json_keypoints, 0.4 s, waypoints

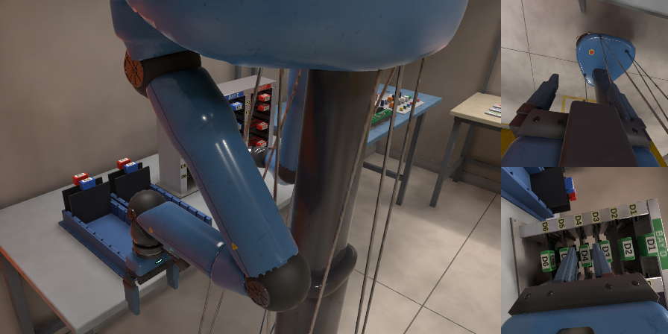R 536 -337 163, 85 52 0, 0 0 100, 31. L 152 215 124, 0 0 -100, 0 -100 0, 94. Base. Camera -419 608 792, 56 -69 -45, -76 -65 5
{"right": {"points": [434.0, -399.3, 163.2, 536.3, -336.8, 137.6, 536.5, -336.8, 188.1]}, "left": {"points": [151.8, 215.0, 244.0, 151.6, 158.4, 123.8, 151.4, 272.4, 124.1]}, "base": [0.0, 0.0, 0.000]}

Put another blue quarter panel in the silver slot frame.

{"right": {"points": [418.3, -371.6, 216.0, 508.4, -308.6, 161.8, 521.1, -305.1, 210.6]}, "left": {"points": [150.9, 215.6, 244.0, 150.8, 158.9, 123.9, 150.7, 272.9, 124.2]}, "base": [0.0, 0.1, 0.000]}
